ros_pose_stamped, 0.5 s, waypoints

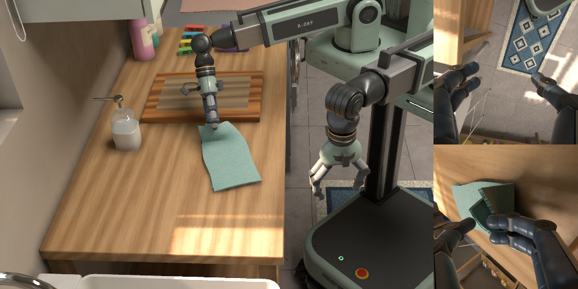R 537 -302 51, 32 52 -79, -41 -67 -61, 20, tips 0 -50 144, 12 -13 126, -12 -13 126. L 558 199 147, 0 0 -100, -85 53 0, 70, tips 0 44 146, 12 -43 147, -12 -43 146. Camera 1302 800 1051, -45 -64 -62, -77 63 -9
right_pose: {position: {x: 0.5373, y: -0.3015, z: 0.0515}, orientation: {x: -0.910, y: 0.258, z: -0.088, w: 0.312}}
right_gripper: {position: 0.0198}
right_thumb: {thumb_x: 0.0000, thumb_y: -0.0500, thumb_z: 0.1438}
right_index: {index_x: 0.0115, index_y: -0.0132, index_z: 0.1264}
right_middle: {middle_x: -0.0115, middle_y: -0.0130, middle_z: 0.1263}
left_pose: {position: {x: 0.5585, y: 0.1992, z: 0.1469}, orientation: {x: 0.486, y: -0.874, z: 0.001, w: 0.001}}
left_gripper: {position: 0.0698}
left_thumb: {thumb_x: 0.0000, thumb_y: 0.0439, thumb_z: 0.1457}
left_index: {index_x: 0.0115, index_y: -0.0431, index_z: 0.1466}
left_middle: {middle_x: -0.0115, middle_y: -0.0430, middle_z: 0.1465}

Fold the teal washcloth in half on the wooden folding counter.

right_pose: {position: {x: 0.5373, y: -0.3022, z: 0.0401}, orientation: {x: -0.938, y: 0.266, z: -0.063, w: 0.212}}
right_gripper: {position: 0.0182}
right_thumb: {thumb_x: 0.0000, thumb_y: -0.0485, thumb_z: 0.1438}
right_index: {index_x: 0.0115, index_y: -0.0132, index_z: 0.1265}
right_middle: {middle_x: -0.0115, middle_y: -0.0132, middle_z: 0.1261}
left_pose: {position: {x: 0.5584, y: 0.1992, z: 0.1469}, orientation: {x: 0.486, y: -0.874, z: 0.001, w: 0.001}}
left_thumb: {thumb_x: 0.0000, thumb_y: 0.0437, thumb_z: 0.1458}
left_index: {index_x: 0.0115, index_y: -0.0433, index_z: 0.1469}
left_middle: {middle_x: -0.0115, middle_y: -0.0430, middle_z: 0.1468}
